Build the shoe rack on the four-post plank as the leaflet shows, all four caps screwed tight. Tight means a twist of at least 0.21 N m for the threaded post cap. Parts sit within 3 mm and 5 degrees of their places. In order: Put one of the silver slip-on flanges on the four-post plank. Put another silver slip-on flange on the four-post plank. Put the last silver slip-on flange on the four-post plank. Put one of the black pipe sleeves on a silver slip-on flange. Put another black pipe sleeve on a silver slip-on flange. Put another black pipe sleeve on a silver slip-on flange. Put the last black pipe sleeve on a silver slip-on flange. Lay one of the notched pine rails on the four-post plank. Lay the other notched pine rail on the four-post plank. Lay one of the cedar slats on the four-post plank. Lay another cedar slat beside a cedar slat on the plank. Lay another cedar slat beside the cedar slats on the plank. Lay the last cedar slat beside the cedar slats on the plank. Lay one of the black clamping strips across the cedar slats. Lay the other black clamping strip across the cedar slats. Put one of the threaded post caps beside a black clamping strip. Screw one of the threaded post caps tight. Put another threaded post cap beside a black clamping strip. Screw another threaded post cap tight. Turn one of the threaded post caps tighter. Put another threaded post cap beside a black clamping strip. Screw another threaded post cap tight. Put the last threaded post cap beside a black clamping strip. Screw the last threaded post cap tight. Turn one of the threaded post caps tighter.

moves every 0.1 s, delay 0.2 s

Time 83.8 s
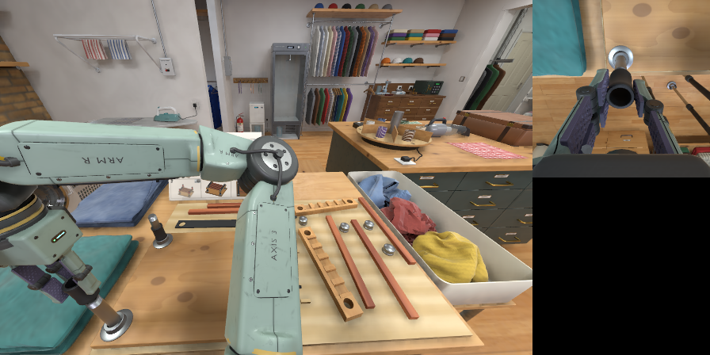C532 R415581289500600500600500502029e496543321

R499505500
R499505500
R500504500
R500504499
R500505500
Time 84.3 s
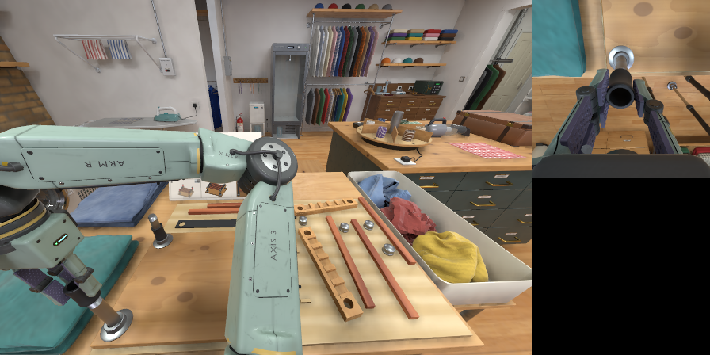C532 R415583289500600500600500502029e496543322

R500509500
R500514500
R499523500
R499531500
R498534500
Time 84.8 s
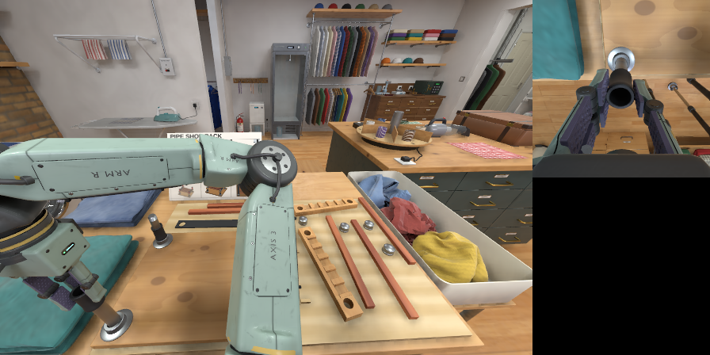C532 R415589289500600500600500502029e496545323

R497533500
R497526500
R498517500
R498509500
R499504500
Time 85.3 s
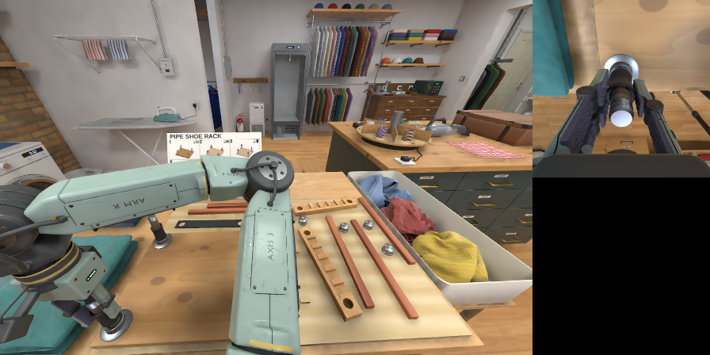C532 R415605289500600500600500502029e496552326

hold
hold
hold
R499500500500500500534
hold
R499500500
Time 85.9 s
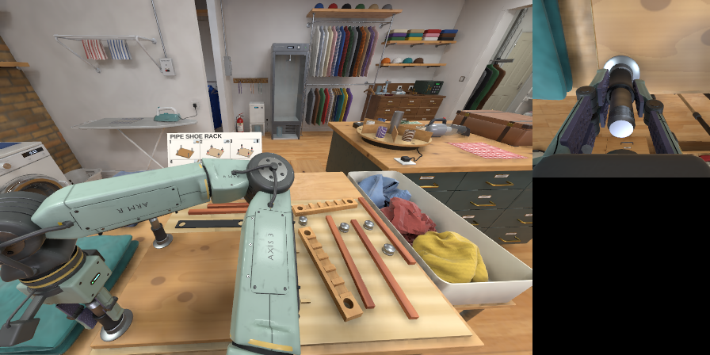C532 R415607289500600500600500502029e497553326

hold
hold
hold
hold
hold
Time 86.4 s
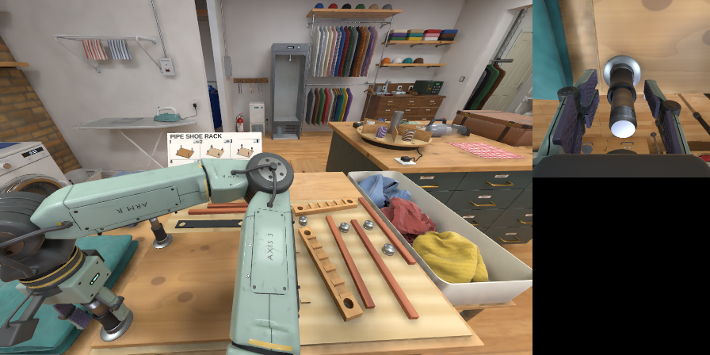C532 R415607289500600500600500502061e496553326

R500494500
R501485500
R501471500
R501457500
R507450504500506500500
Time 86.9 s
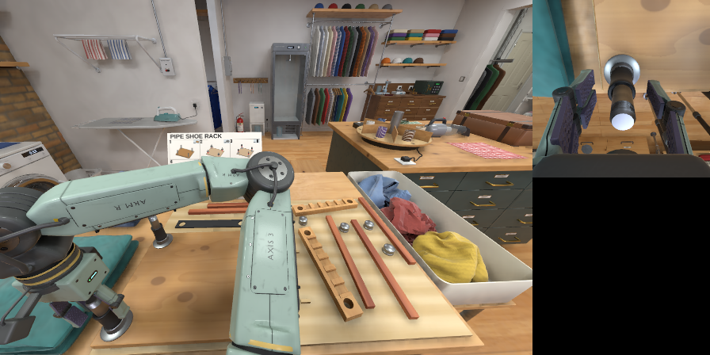C532 R415604289500600500600500502063e497552326

R516452510500515500500
R527461519500525500500e534479483
R537475526500534499500e547484481
R543488531499539499500e549500487
R544497532500541500500e547511491
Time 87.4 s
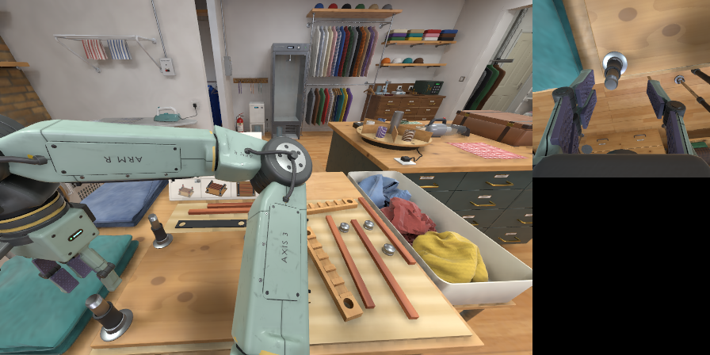C532 R421580293499600501598501481063e505542320

R545503532500542499500
R544505531500541499500
R544505530500540499500
R544506531500541499500
R545506532500542499500
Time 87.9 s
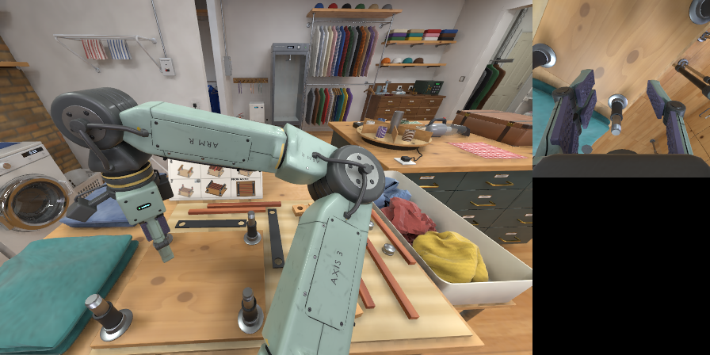C532 R445578310500600500558500418063e532543311

R544506532501541500500
R544506532501540500500
R545506532500540499500e522501476
R544506531500540499500e518508484
R544507532501540499500e516506484
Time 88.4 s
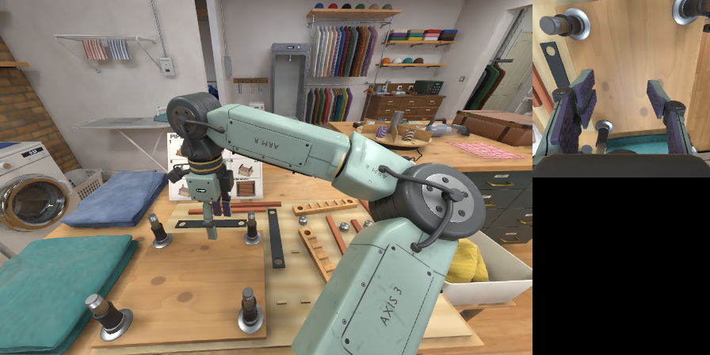C532 R470581327500600500483500401063e551543295

R545506533501541499500e514510489
R545506533501541499500e512511492
R545507533500541500500e509505491
R544505532500540500500e505497490
R543504531501540499500e503502496
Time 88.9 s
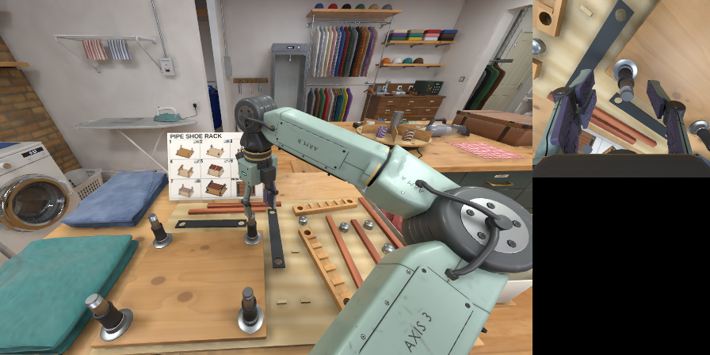C532 R494584345500600500419500441063e559548288

R543506531501541499500e503510503
R542507532501540499500e501507505
R544506533501541499500e498501505
R544505531501540499500
R545505532501541499500
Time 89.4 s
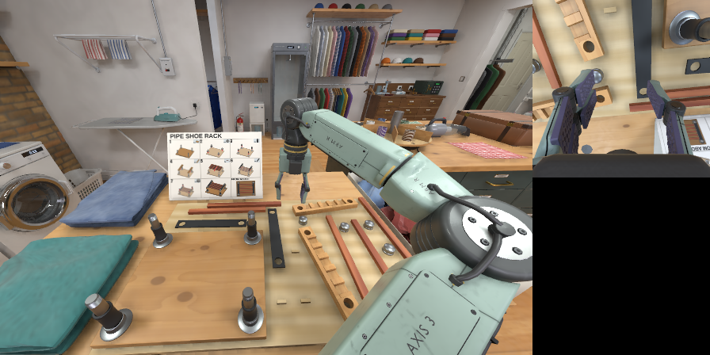C532 R518587362500600499401500515063e561550286

R543507531501540499500
R544510530501540499500
R541517529501538499500
R538525529501536499500
R529532523501527499500
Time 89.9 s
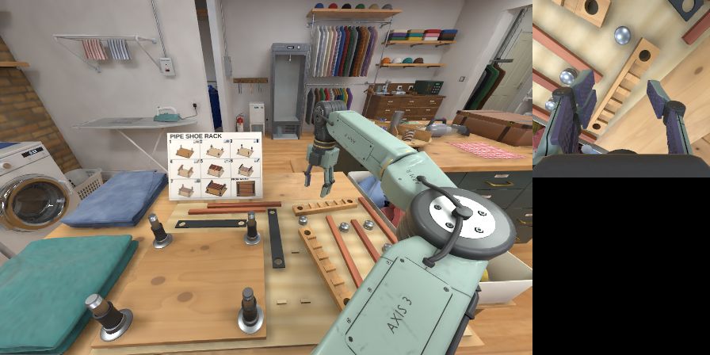C532 R543591378500600499439500579063e558551292

R518535514501517499500
R507531507501509499500
R502523504
R500514502
R499505501500500500500
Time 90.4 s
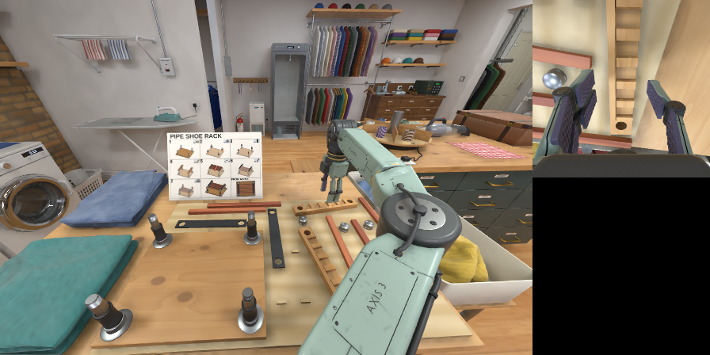C532 R557607388500600500480500598063e556559299

hold
hold
R500507500
R500515500501500500500
R500520501
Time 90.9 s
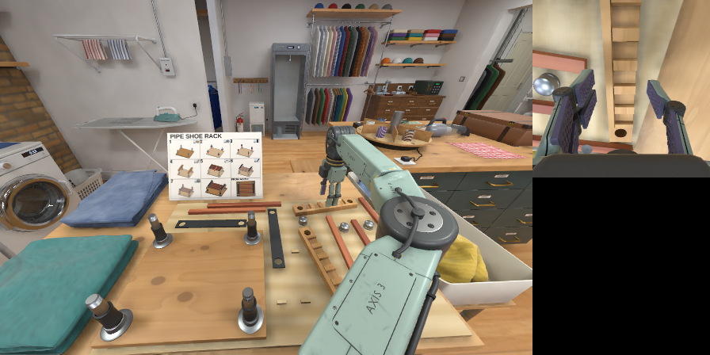C532 R557611389500600499481501598063e557561299

R500519501
R500515500
R501509499
hold
hold
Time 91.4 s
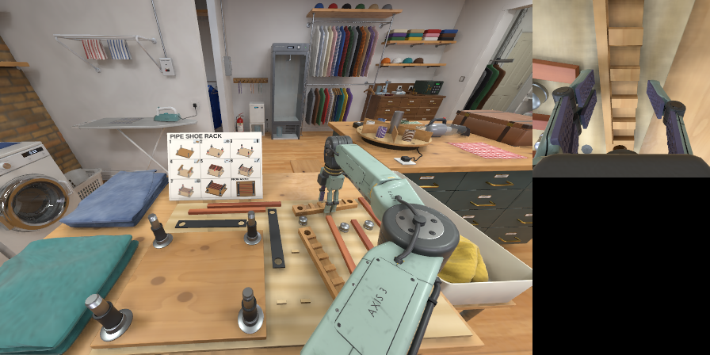C532 R557620389500600500481500598063e559565298

hold
R499500500500500500460
R499500500500500500460
R500500500500500500460
R500500500500500500460
R500500500500500500460
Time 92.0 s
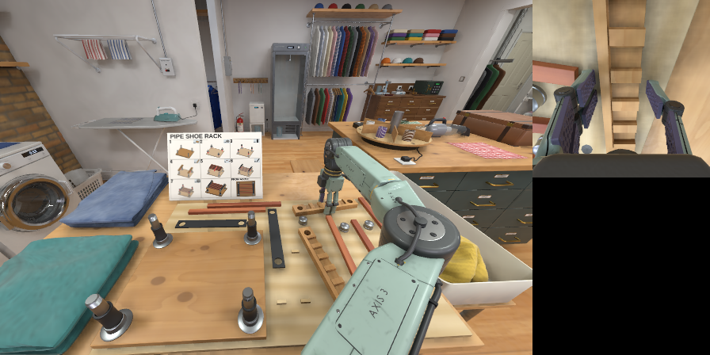C532 R557621389500600500481500598058e559565298

R500500500500500500460
R500500500500500500490
R500500500500500500490
R500495500500500500490
R500485500
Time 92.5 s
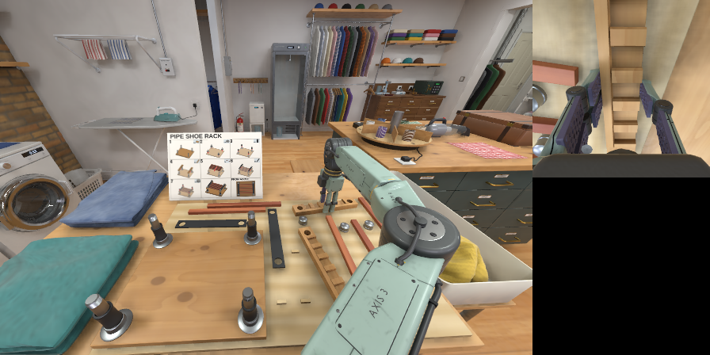C532 R557621389500600500481500598044e559565298

R496471496500497500500
R489458490500494500500
R482456483500490500500
R475461476499486500500
R475473475499485500500
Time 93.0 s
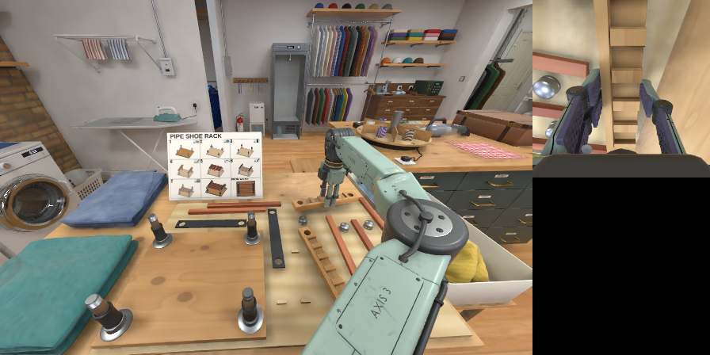C532 R555610387500600501477500597044e558559296

R480485481499488501500
R487494488499492501500
hold
R499500499
hold
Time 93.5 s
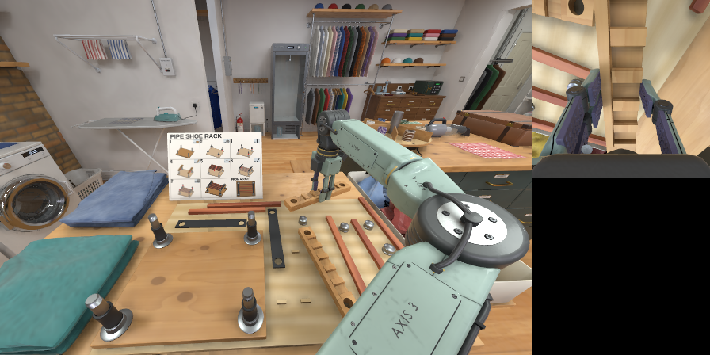C532 R544597376501600500456500590044e561551289

hold
R494497493500497500500
R486495485500492500500
R476491476500486500500
R469489470500482500500
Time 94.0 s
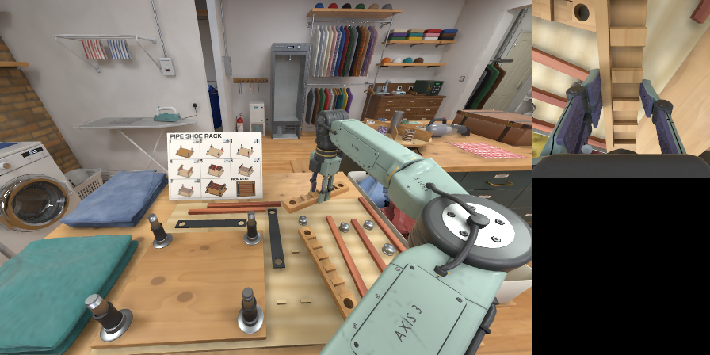C532 R542596374500600500452500588044e561551288

R463488466500480501500e509501485
R462489463499479501500e508505489
R463489462498478500500e505501490
R462488462499478500500
R462487464499478501500
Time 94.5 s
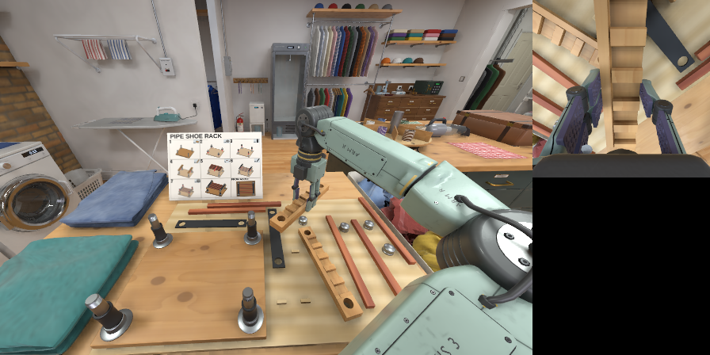C532 R524590356501600501425500566044e565550279

R462487465499478501500
R462487464499478501500e500503504
R462487461499478501500e499505507
R462488461499479500500e496500508
R464490463498480500500
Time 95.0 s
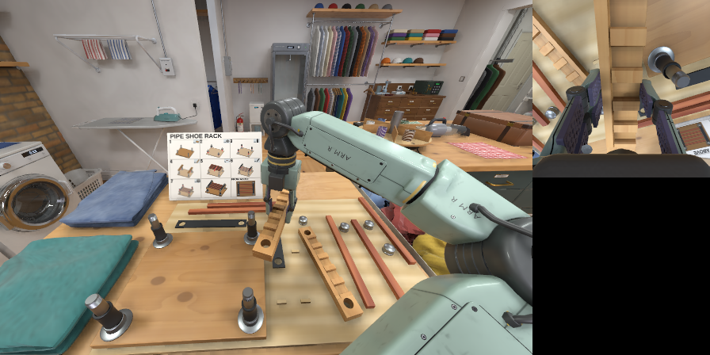C532 R503584336500600501404500529044e566549276

R469497469498482501500
R476505476499486501500
R486510487499492501500e499498501
R493512495499496501500e500497497
R498508499e501500498
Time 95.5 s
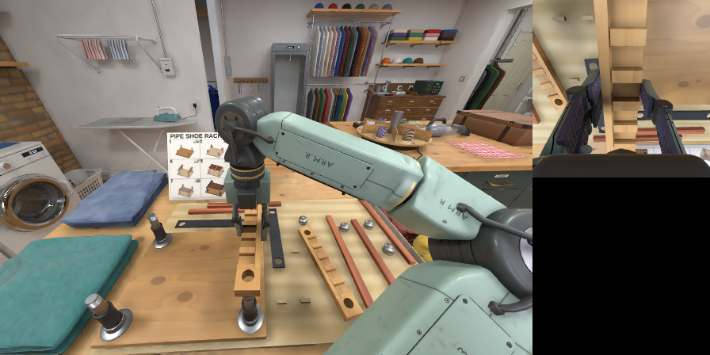C532 R487582320500600500400500498044e564548280

Re501501500
hold
hold
R500503500
R500506500
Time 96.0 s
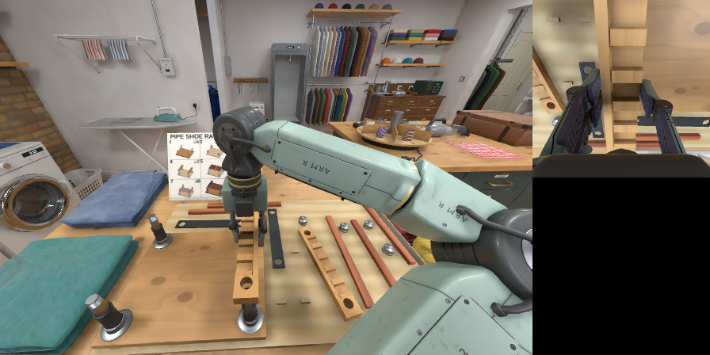C532 R486585319500600500400500496044e564548280

R500506500501500500500
R500505500
R500504500
R500504500
R500506500
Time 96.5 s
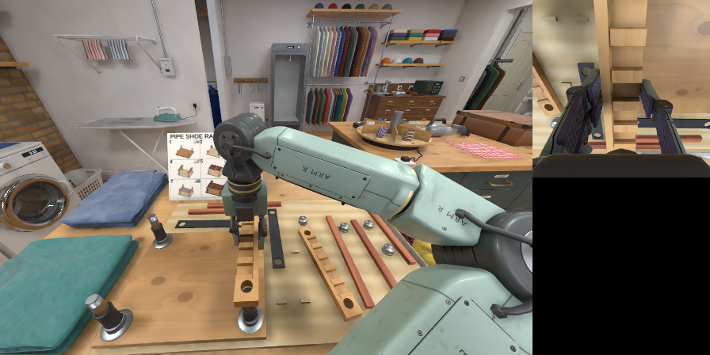C532 R486588319500600500400500496044e565549279

R500509500
R499514500
R499518500
R499517499
R499512499
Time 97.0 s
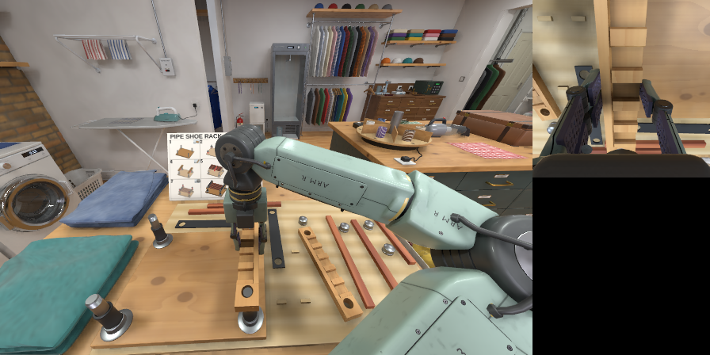C532 R486594319500600500400500496044e565551280

R499506500
R499504501
hold
hold
R499501500500500500523
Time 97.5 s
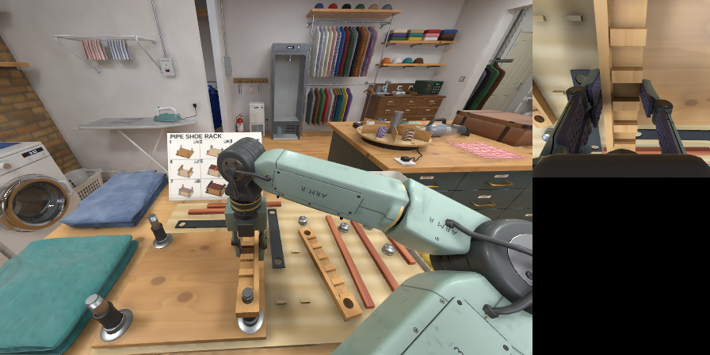C532 R486599319500600500400500496044e566553280

hold
hold
hold
hold
hold
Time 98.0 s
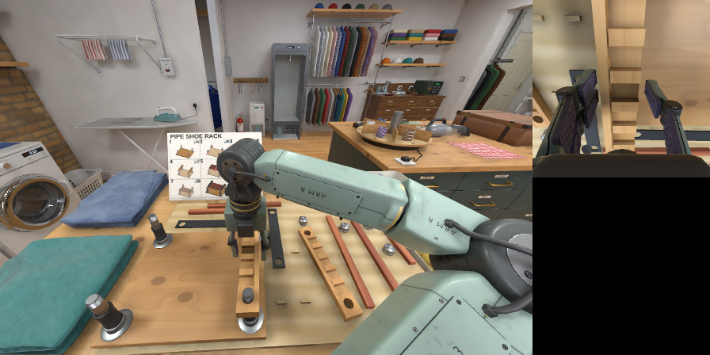C532 R486599319500600500400500496062e566553280

R500498500
R501490501
R502480501
R505466502
R512458503500499500500
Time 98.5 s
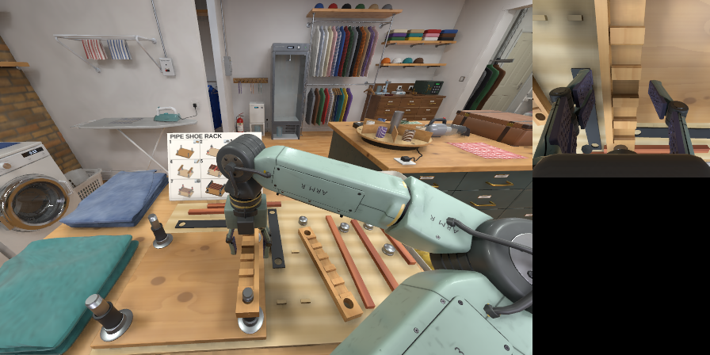C532 R486596319500600500400500496067e566552280

R529472504500496500500
R546493506499494500500e517513474
R552514506499494500500e520515464
R550525505500495499500e517509458
R547529505500495499500e514512464
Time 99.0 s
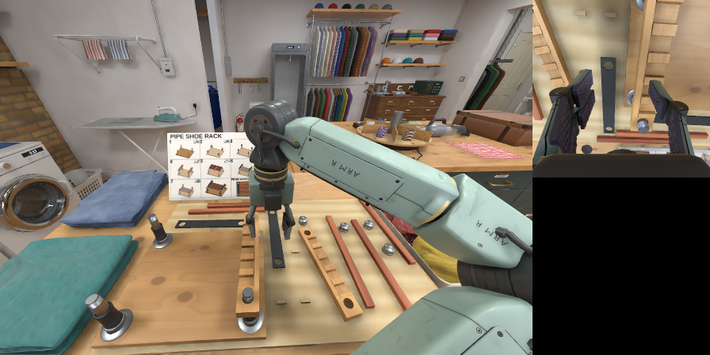C532 R501584322499600500401499490067e569551272

R547531505500494499500e511510465
R546531506500494499500e509512471
R544529505501495499500e507511473
R537526505501496500500e504505476
R530523503500496499500e503505483
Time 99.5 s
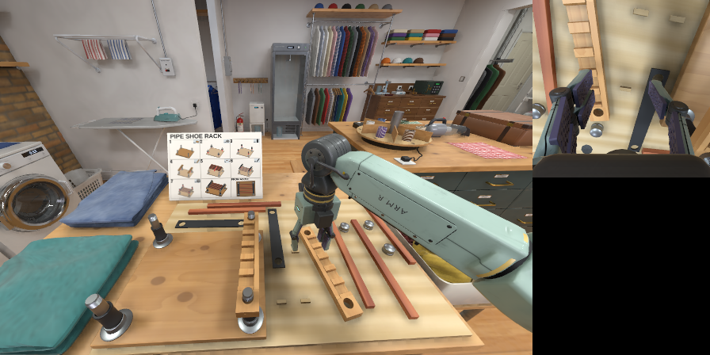C532 R527600324500600499402500479067e576558254

R519519502
R509515501
R503508500
R501502500501500500500
R500500500
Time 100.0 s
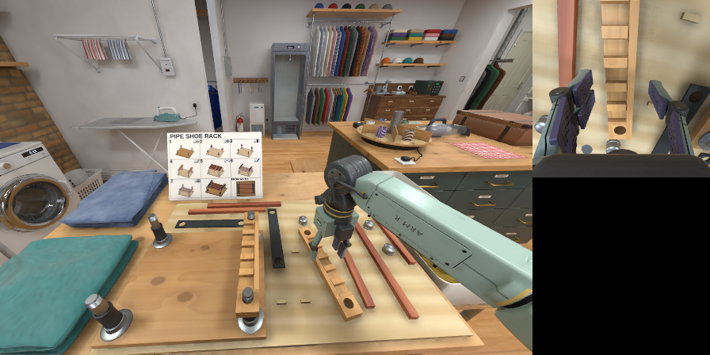C532 R538610325500600500403500475067e578562246

hold
R500501500
R500509500
R500518499
R500522499
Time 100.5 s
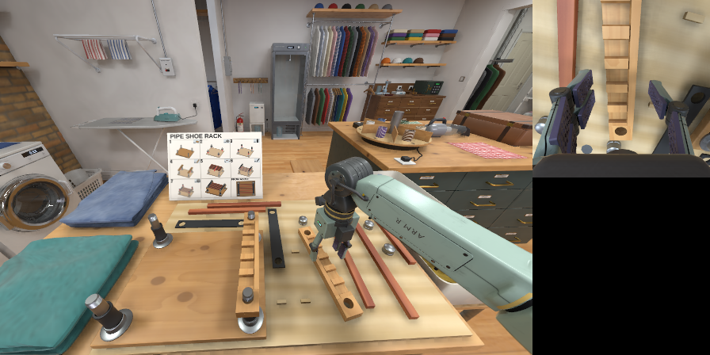C532 R538611326500600501403500475067e578563246

R500521499
R500515499
R500509500
R500505500
hold
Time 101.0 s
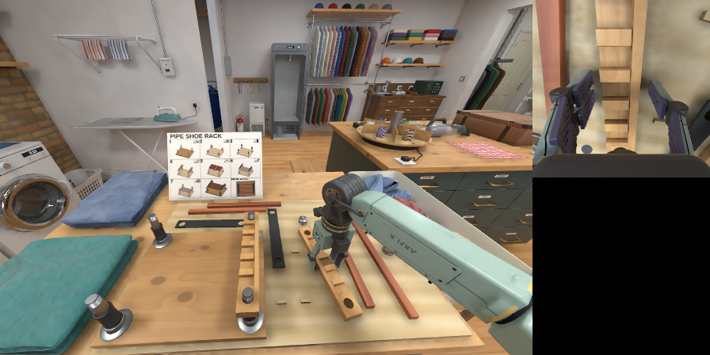C532 R538621325500600500403500475067e579567245

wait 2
R500500500500500500460
R500500500500500500460
R500500500500500500460
R500500500500500500460
R500500500500500500460
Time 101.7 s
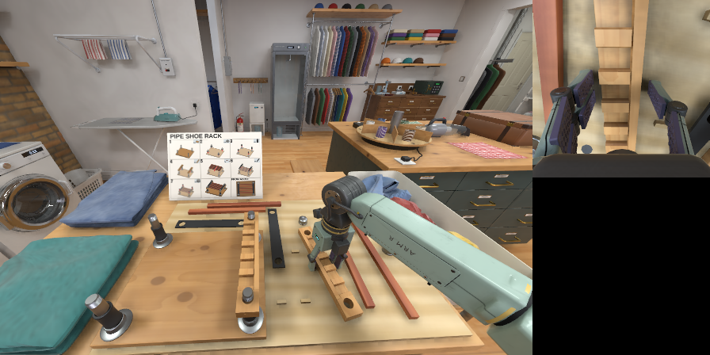C532 R538622325500600500403500475063e580568245

R500500500500500500460
R500500500500500500490
R500500500500500500490
R500494500500500500490
R499483500
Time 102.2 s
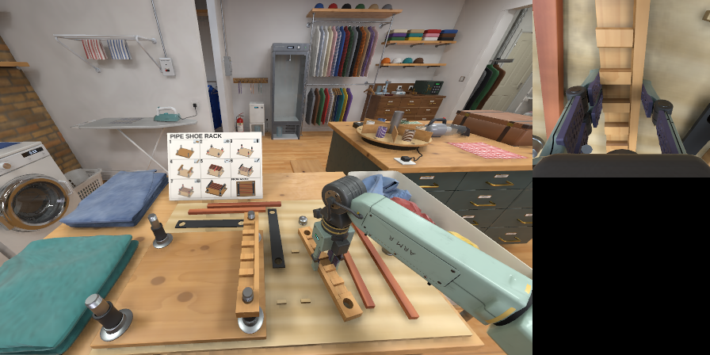C532 R538622325500600500403500475044e580568245

R500468500
R501453500
R501451500
R499462500
R498478500
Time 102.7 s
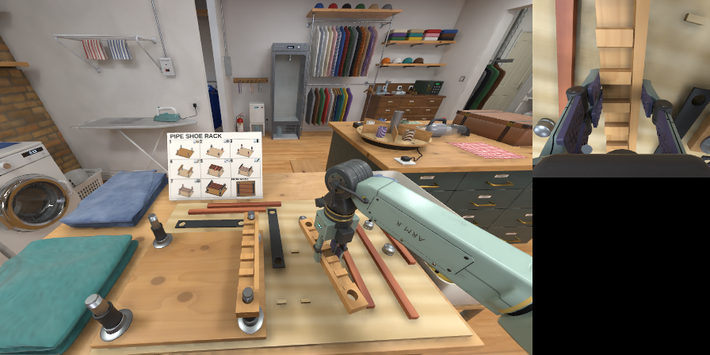C532 R538608325500600501403500475044e578562245

R499490500
R500498500
hold
hold
hold
